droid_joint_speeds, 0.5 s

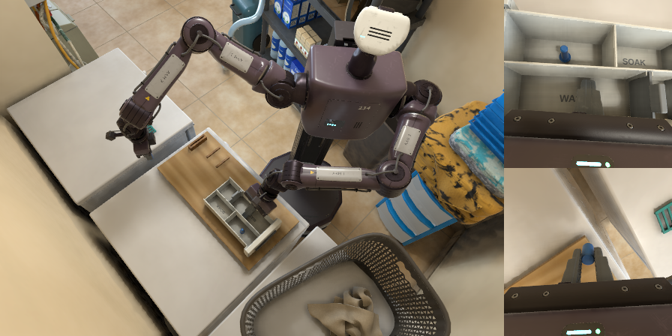R joints 21 124 -58 87 -58 33 -34, 222 -687 120, 0 1 -100, -95 -31 -1, 18. L joints 84 -18 -102 78 -49 -27 135, 399 -308 41, 35 -49 -80, -71 -69 11, 0. Torso joints 710. Base. Camera 755 -295 1149, -44 0 -90, -7 100 3

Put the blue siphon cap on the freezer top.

[-0.28, -0.31, -0.17, -0.84, 0.11, 0.34, -0.25, 1.00, 0.00, 0.00, 0.00, 0.00, 0.00, 0.00, 0.00, 1.00, 0.000, 0.000, 0.000, 0.000]
